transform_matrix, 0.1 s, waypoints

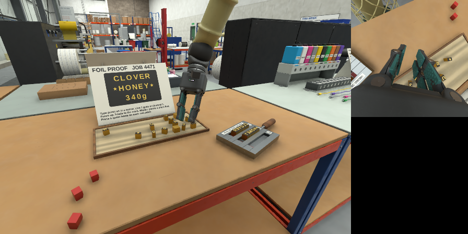R 609 -235 968, -27 47 -84, 87 50 0, 29. Base. Camera 225 105 1210, 72 -55 -43, -61 -80 0
matrix: -0.417 0.868 -0.269 0.609 0.728 0.496 0.473 -0.235 0.544 0.001 -0.839 0.968; gripper: 0.029
base: 0.000 0.000 0.000

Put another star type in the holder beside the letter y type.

matrix: -0.497 0.806 -0.321 0.639 0.676 0.591 0.440 -0.199 0.544 0.001 -0.839 0.966
